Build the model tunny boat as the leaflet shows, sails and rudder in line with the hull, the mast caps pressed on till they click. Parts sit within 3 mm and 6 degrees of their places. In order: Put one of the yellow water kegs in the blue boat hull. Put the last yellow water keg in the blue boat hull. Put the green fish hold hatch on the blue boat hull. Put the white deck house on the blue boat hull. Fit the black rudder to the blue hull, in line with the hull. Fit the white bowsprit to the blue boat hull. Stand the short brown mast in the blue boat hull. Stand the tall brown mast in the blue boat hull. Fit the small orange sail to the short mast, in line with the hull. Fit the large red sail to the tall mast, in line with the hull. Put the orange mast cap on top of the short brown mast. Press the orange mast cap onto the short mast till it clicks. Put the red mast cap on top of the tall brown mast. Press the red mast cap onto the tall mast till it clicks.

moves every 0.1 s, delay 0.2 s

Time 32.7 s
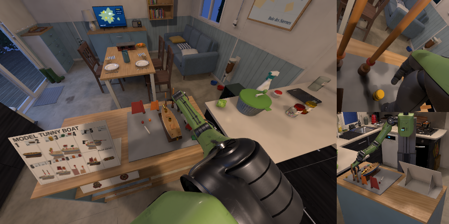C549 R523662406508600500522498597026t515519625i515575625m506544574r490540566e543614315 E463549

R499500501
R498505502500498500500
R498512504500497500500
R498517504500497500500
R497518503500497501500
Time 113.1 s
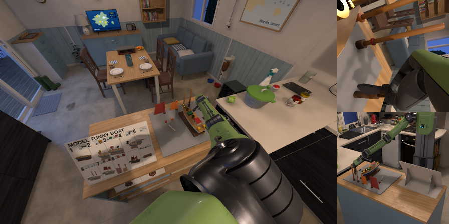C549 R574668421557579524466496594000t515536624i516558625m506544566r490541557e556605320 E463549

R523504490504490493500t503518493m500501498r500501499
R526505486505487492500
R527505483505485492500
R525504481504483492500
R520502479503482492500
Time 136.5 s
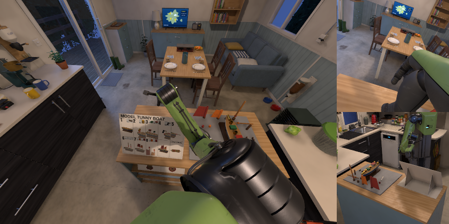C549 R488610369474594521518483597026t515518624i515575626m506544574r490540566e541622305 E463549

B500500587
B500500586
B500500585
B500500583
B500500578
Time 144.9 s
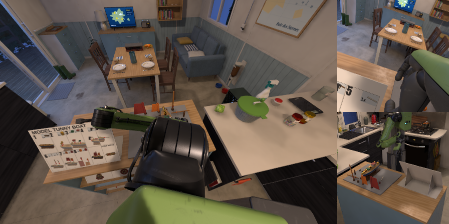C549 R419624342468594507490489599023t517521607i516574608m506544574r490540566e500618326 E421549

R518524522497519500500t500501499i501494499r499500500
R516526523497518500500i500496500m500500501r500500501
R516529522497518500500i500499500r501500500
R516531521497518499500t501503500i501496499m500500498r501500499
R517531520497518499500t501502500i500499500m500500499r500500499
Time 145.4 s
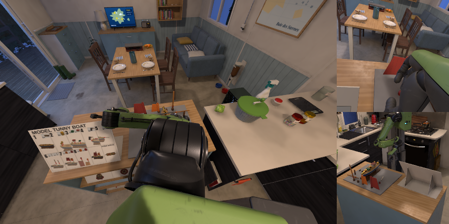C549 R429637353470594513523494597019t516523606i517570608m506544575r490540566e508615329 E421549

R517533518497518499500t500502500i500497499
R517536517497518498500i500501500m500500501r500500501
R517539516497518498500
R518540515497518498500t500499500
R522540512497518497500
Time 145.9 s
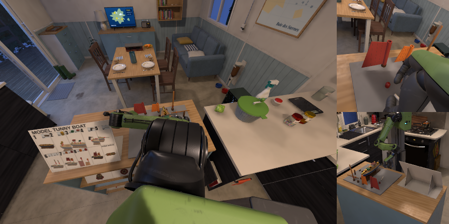C549 R437655363477596516553498585015t517526606i517568607m506544574r490540566e509617327 E421549

R526538510498518497500
R527536507499517497500
R526533506499516496500
R521526504499512497500
R514518503500508498500
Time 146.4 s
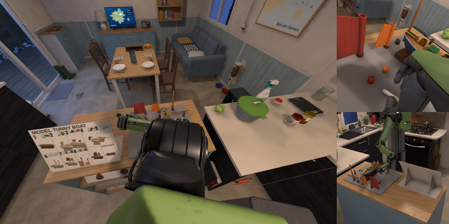C549 R450675368487597518577498564017t517525606i517569607m506544574r490540566e507620323 E421549

R507509501500504499500
hold
hold
hold
R500508504499501500500
R500516507499502501500
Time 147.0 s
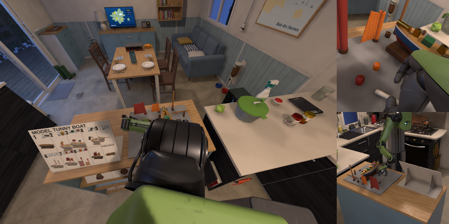C549 R455682369491598518583497556017t517525606i517569607m506544574r490540566e505621321 E421549

R500521509499502501500
R500521509498501501500
R500519506498501501500
R500515503499501501500
R500508501500501501500
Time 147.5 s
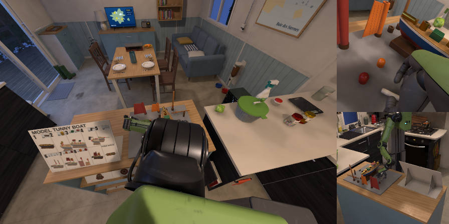C549 R455689372491598516584499554017t517525606i517569607m506544574r490540566e501622320 E421549

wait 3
R500500500500500500500
hold
R500501500
Rt501504500i500496500
Rt501505500
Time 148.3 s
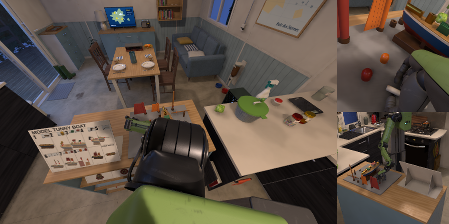C549 R455694373490598515585501553017t517525606i517569607m506544574r490540566e499622320 E421549

Ri500496500
Ri500496500
Rt500502500i501496500
Rt500502500i501496500
Rt500503500i501496500
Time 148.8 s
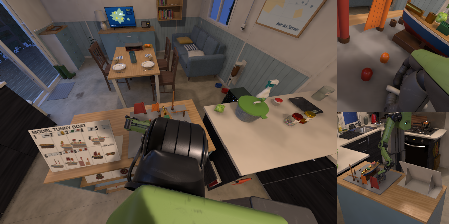C549 R455694373490598515585501553009t518530606i518564607m506544574r490540566e499622320 E421549

Rt500503500i500496500
Rt500503500i500496500
Rt500503500i500496500
Rt500503500i500496500
Rt500503500i500498500
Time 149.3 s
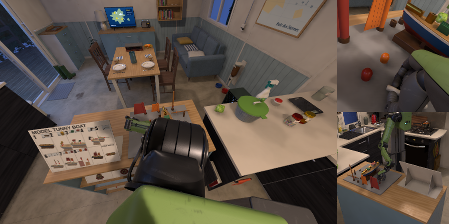C549 R455694373490598515585501553002t518534606i519558607m506544574r490540566e499622320 E421549

R500501500t500500499i500499499m500500499r500500499
Rt500502498i500497498m500500497r500500497
hold
Rt500503499i500496499m500500497r500500497
Rm500500497r500500497
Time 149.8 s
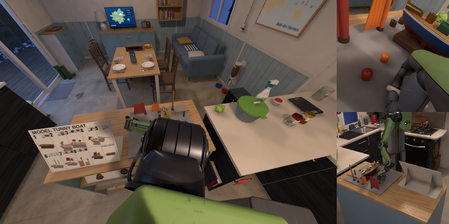C549 R455694373490598515585501553000t518535606i519556607m506544572r490540564e499622320 E421549

Rm500500497r500500497
Rt501504499i501497499m500500497r500500497
R500501500m500500497r500500497
hold
Rm500501497r500501498
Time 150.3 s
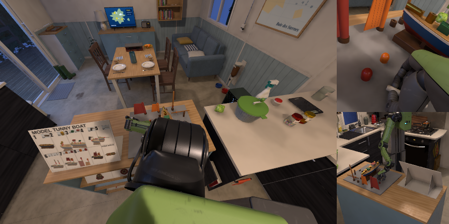C549 R455694373490598515585501553000t518535606i519555607m506544568r490540560e499622320 E421549

hold
hold
R499494500501499500500
R498488500501498499500
R495484501501497499500
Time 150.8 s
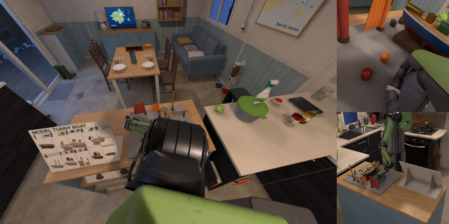C549 R455694373490598515585501553000t518536606i519555607m506545564r490541557e499622320 E421549

R491481501501495500500
R481474502501493502500
R472468503501491503500
R465462503501489504500
R464458502502487504500
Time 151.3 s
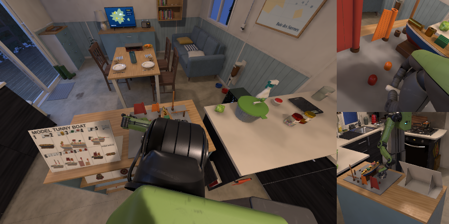C549 R449683374487598516580500560000t518536606i519555608m506545564r490541557e501621322 E421549

R465455500502487504500
R468455499502487503500
R467455497502489504500
R465457495501491504500
R463459493499493505500
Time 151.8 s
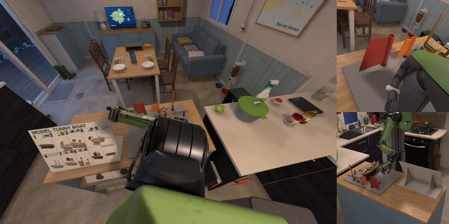C549 R431661374478596516565502576000t518536606i519555608m506545564r490541557e497617326 E421549

R462461493498495506500
R461463493497498506500
R460464494495501506500
R458465494493502506500
R457467494492502506500
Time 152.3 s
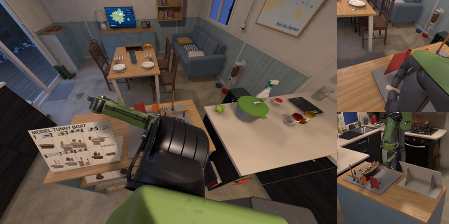C549 R412640371467594511557511581000t518536606i519555608m506545564r490541557e484614327 E421549

R456469493491502506500
R456468492491503506500
R456467491490502506500
R455465491489501505500
R456465488489500504500
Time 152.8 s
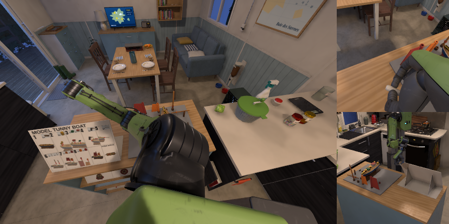C549 R389623367458591498559529576000t518536606i519555608m506545564r490541557e460603324 E421549

R458465484489500504500
R462466482489499503500i500495498r500501500
R466467483490499502500
R474473486492499502500
R483481490495499501500
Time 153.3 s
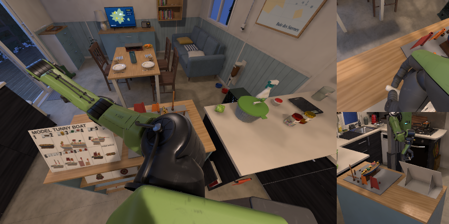C549 R368605360452586480556547568000t518536606i519555608m506545564r490542557e439581320 E421549

R492490495497499501500
hold
hold
hold
hold
B500500497
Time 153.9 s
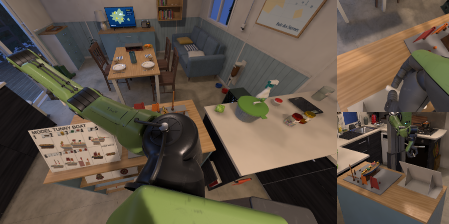C549 R361598356452583473555552565000t518536606i519555608m506545564r490542557e432567317 E421549

B500500489
B500500476
R501499502500500500500 B500500462
B500500450
R502499502 B500500440
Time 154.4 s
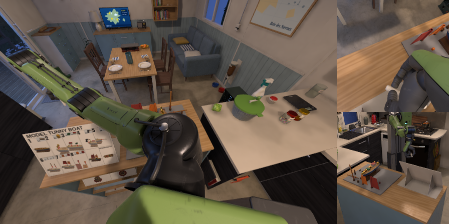C549 R362598356452583474555552566000t518536606i519555608m506545564r490542557e432567317 E421549

B500500432
R501500500 B500500426
B500500422
B500500420
R501499500 B500500419
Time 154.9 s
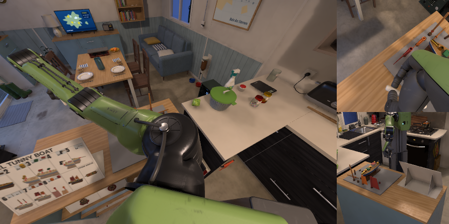C549 R362598357452584474555552565000t518536606i519555608m506545564r490542557e430567315 E421549

B500500422
B500500426
B500500433
R499500499 B500500442
B500500452
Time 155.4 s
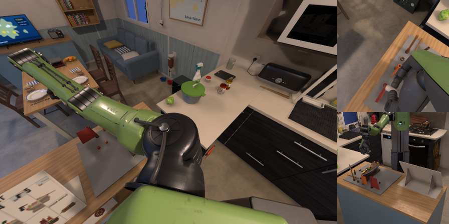C549 R362598357452583474555552565000t518536606i519555608m506545564r490542557e430567315 E421549

R499500498 B500500464
B500500476
R499500497 B500500490
R499500497
hold
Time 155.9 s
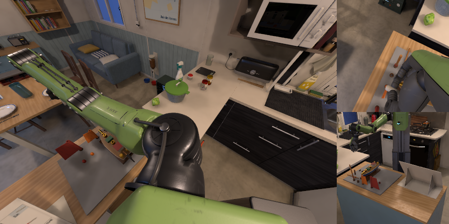C549 R361598357451583473554553565000t518536606i519555608m506545564r490542557e432567317 E421549

hold
hold
hold
E501500
E515501
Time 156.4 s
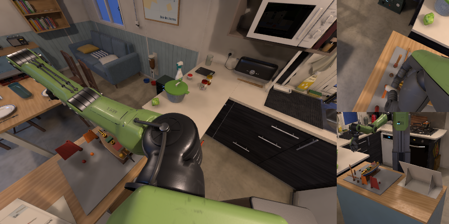C549 R361598356452583474554552565000t518536606i519555608m506545564r490542557e432567317 E421549

E543503
E578505
E608506
E624506
E621506
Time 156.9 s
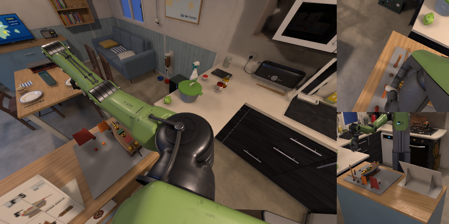C550 R388598380447583483566552554000t518536606i519555608m506545564r490542557e450567329 E432550

E600505
E564504
hold
hold
hold
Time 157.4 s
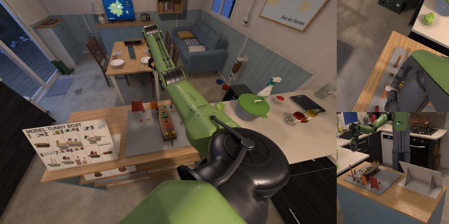C552 R479597417446583512584552513000t518536606i519555608m506545564r490542557e507566341 E462552

hold
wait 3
R499502500
R500507500e500507500
R500512499t500503499i501495496e500513500
R500517500e500518500
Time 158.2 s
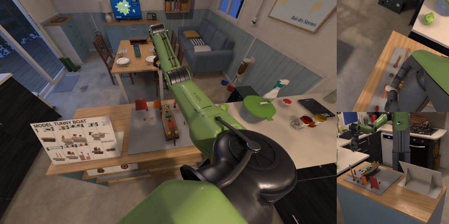C552 R483598417446583513584552511000t518536606i519555608m506545564r490542557e509566341 E463552

R500521500e500521500
R500527500e500525500
R500527500e500525500
R499526500e500524500
R500523499e500523500
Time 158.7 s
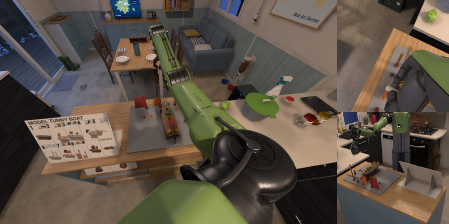C552 R483598417447583513585552511000t518535607i519555607m506545564r490542557e509567341 E463552

R500522499e500523500
R500521500e500523500
R500524500e500524500
R500525500e500524500
R500524500e500524500
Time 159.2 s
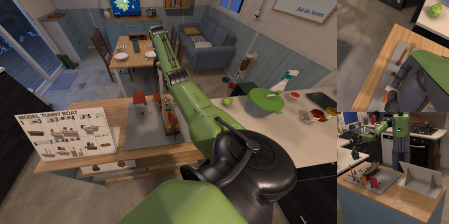C552 R483599417447583513585552511000t518535607i519555607m506545564r490542557e509567341 E463552

R500522500e500523500
R500524499e500524500
R500524499e500524500
R500524499e500524500
R500523500e500523500
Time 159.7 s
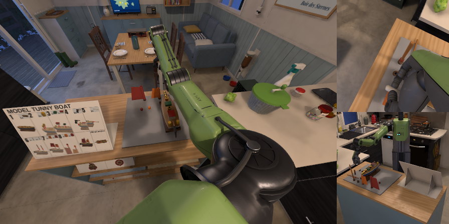C552 R483599417447583513585552511000t518535607i519555607m506545564r490542557e509567341 E463552

R500523500e500523500
R500523500e500523500
R500524500e500524500
R500522500e500523500
R500518499e500521500
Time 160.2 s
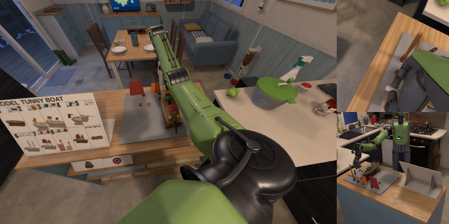C552 R483599417447583513585552511000t518535607i519555607m506545564r490542557e509567341 E463552

R500512499e500516500
R500507500e500509500
R500502500
Ri501496498
hold
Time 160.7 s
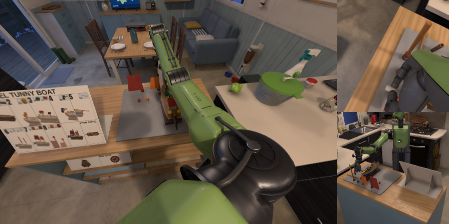C552 R483597417446583513584552511000t518535607i519555607m506545564r490542557e509566341 E463552

hold
R502507502500498499500
R506514505500496499500
R511523508500495498500
R513528510501494498500
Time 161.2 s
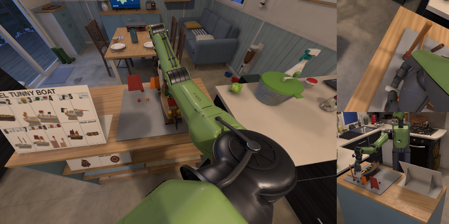C552 R484598418447583513584552512000t518535607i519555608m506545564r490542557e509566341 E463552

R511529508501495498500
R508526506
R504520503
R502515501
R500508499
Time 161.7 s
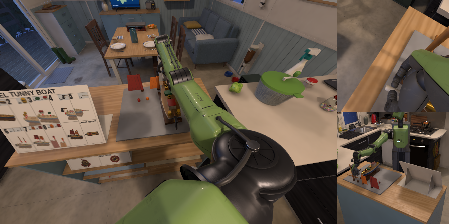C552 R489611421448585509585550519000t518535607i519555608m506545564r490542557e512567341 E463552

hold
hold
R500500500
hold
hold
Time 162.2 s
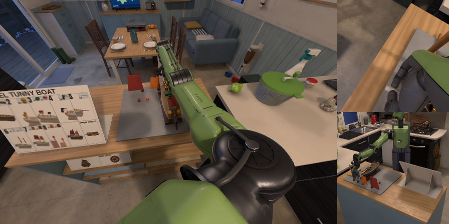C552 R489615422448585509585549519000t518535607i519555608m506545564r490542557e512568341 E463552

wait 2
R501499499499501500500
R502498497498502500500
R503498496498501500500
R502499496499500499500
R501500496499500499500
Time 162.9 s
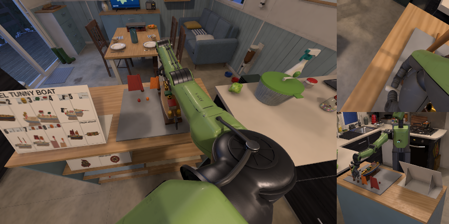C552 R490615421448585509585550517000t518535607i519555608m506545564r490542557e512567341 E463552

R500500496500500499500
R500500495500500498500
R501500494
R501500494500500498500
R501500493
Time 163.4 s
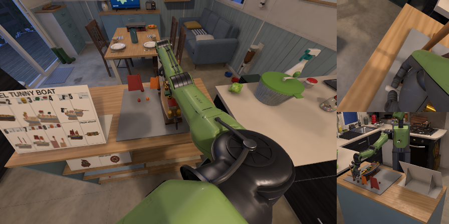C552 R491615419451587508586548517000t518535607i519555608m506545564r490542557e513571340 E463552

R501500493500500498500
R502499495
R502500497
hold
hold
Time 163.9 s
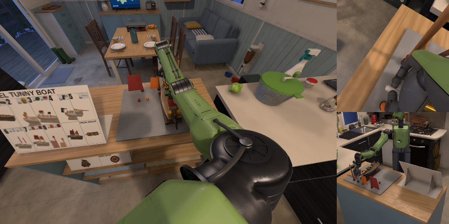C552 R492615416453588508587545517000t518535607i519555608m506545564r490542557e514577339 E463552

R499499500
hold
hold
R500500499
R500500498500499499500
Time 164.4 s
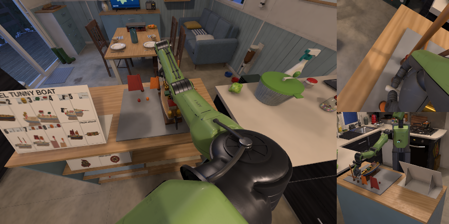C552 R492615416453588508588545517000t518535607i519555608m506545564r490542557e514578339 E463552

R500501496500498499500
R500501494
R500501493500500499500
R500500494501500499500
R500500494
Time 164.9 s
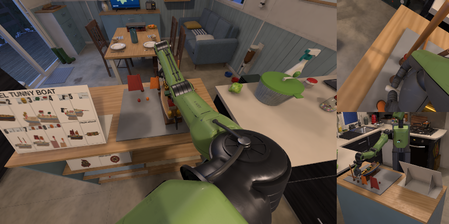C552 R492615414454588507588544518000t518535607i519555608m506545564r490542557e514580338 E463552

R501500494500500499500
R501500495
R501500495500500499500
R501500495
R502500494500500499500
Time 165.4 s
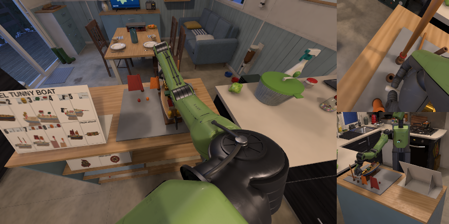C552 R492615411455589508589543518000t518535607i519555608m506545564r490542557e515584336 E463552

R502501494
hold
hold
hold
Rt500502499i500498499
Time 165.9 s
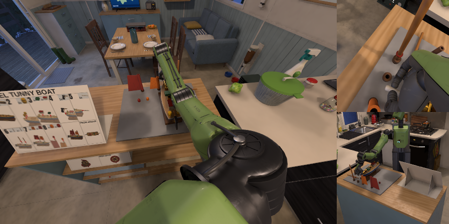C552 R493615409457590508589541518000t518535607i519555607m506545564r490542557e516587335 E463552

Rt500501500i500500501
Rt500498500i500502500
Rt500497500i500503500
Rt500496501i500504499
Rt500493501i499509500m500499502r500499502
Ri499509500m500499505r500499505
Rt499497499m500499507r500499505
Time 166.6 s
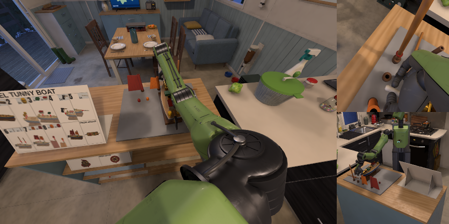C552 R493615409457590508589541518006t518531607i519559607m506545564r490542557e516587335 E463552

Ri499503500m500500506r500499505
Rm500500505r500499504
R501497500500498500500
R503493499501496499500
R505489499502493498500
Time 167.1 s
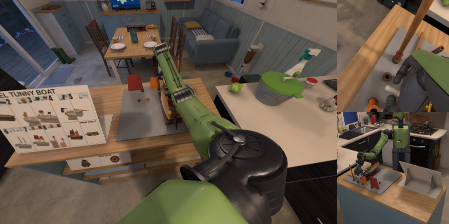C552 R493615409457590508589541519014t517527607i517567608m506543573r490540565e516587335 E463552

R506487500502491498500
R507486500502490498500
R506485500502490498500
R506488499501491497500
R505490498501492498500
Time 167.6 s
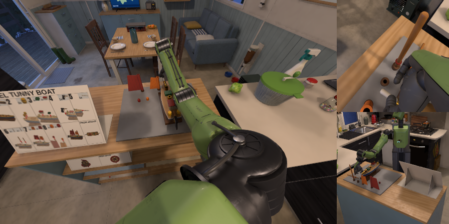C552 R496609409459591505587538532014t517527607i517567608m506543574r490540566e519587336 E463552

R503493498501495498500
hold
R500499500500499500500
hold
hold
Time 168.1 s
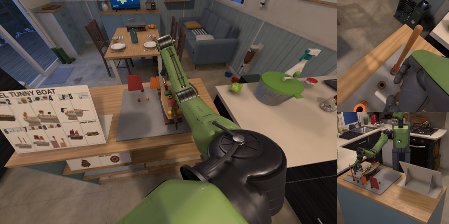C552 R497605408461592502584535541014t517527607i517567608m506543574r490540566e520587336 E463552

R496497500500497500500t500498500i500502500
R493494501500493500500
R488490500501489500500
R484487499501486500500
R481484498502483500500
